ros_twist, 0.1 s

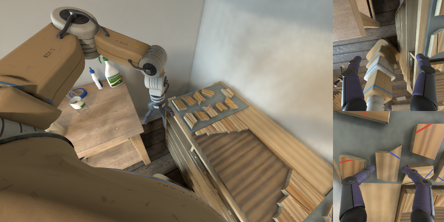R 361 -638 42, 0 1 -100, -78 63 0, 64, tips 0 -41 146, 0 39 147. L 372 210 129, 0 0 -100, 71 -71 0, 126, tips 0 75 146, 0 -74 147. Base. Camera 86 31 604, 57 28 -78, 43 -90 0

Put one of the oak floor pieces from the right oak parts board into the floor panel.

right_twist: {linear: {x: 0.004, y: 0.004, z: -0.038}, angular: {x: 0.00, y: 0.00, z: 0.00}}
right_gripper: {position: 0.065}
right_thumb: {thumb_x: 0.000, thumb_y: 0.000, thumb_z: 0.000}
right_index: {index_x: 0.000, index_y: 0.000, index_z: 0.000}
left_twist: {linear: {x: 0.000, y: 0.000, z: 0.000}, angular: {x: 0.00, y: 0.00, z: 0.00}}
left_gripper: {position: 0.126}
left_thumb: {thumb_x: 0.000, thumb_y: 0.000, thumb_z: 0.000}
left_index: {index_x: 0.000, index_y: 0.000, index_z: 0.000}
cmd_vel: {linear: {x: 0.000, y: 0.000}, angular: {z: 0.00}}
